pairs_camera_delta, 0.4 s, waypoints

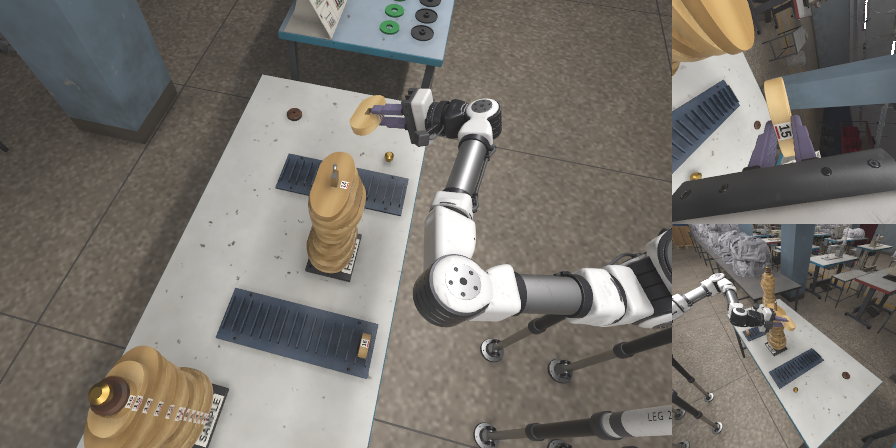R 95 -239 885, -83 -19 52, -33 -60 -73, 20. Base. Camera 1057, 1 -48 -88

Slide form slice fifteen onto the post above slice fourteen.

position x=-44 y=+33 z=-87 rotation rx=+7.9 ry=-16.1 rz=+5.1 grip=-20
